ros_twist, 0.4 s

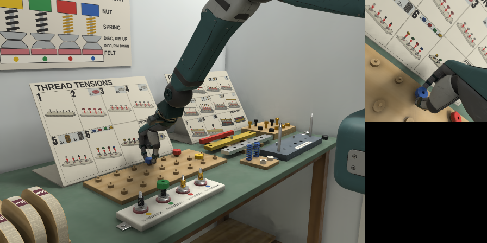R 748 9 35, 2 0 -100, 100 -1 2, 12, tips 15 27 124, 15 65 125, 7 44 67. Camera -17 574 341, 72 -66 -20, -68 -74 0

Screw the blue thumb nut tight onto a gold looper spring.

twist: {linear: {x: -0.004, y: 0.001, z: 0.038}, angular: {x: 0.00, y: 0.00, z: 0.00}}
gripper: {position: 0.000}
thumb: {thumb_x: 0.000, thumb_y: 0.000, thumb_z: 0.000}
index: {index_x: 0.000, index_y: 0.000, index_z: 0.000}
middle: {middle_x: 0.000, middle_y: 0.000, middle_z: -0.006}
